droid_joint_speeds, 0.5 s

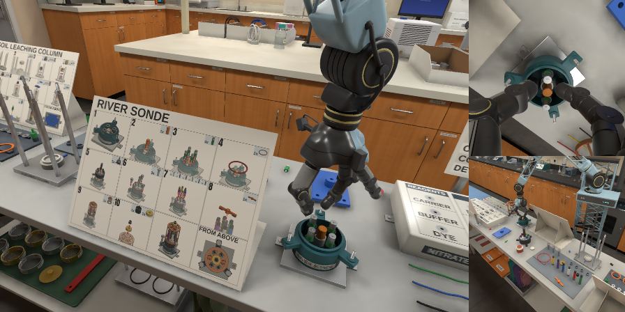R joints 50 46 -7 101 10 34 -3, 448 -558 124, 0 0 -100, 50 -87 0, 24, tips 0 -25 176, 30 124 157, 0 22 178, -30 124 157. Torso joints 604. Base. Camera 2 -413 480, 86 6 -51, 11 -99 6

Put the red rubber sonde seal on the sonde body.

[-0.03, 0.00, -0.02, -0.07, 0.01, 0.07, 0.07, 0.77, 0.000, -0.015, 0.000, 0.000, 0.000, 0.000, 0.000, 0.016, 0.000, 0.000, 0.000, 0.000, 0.000, 0.000, 0.000, 0.000]
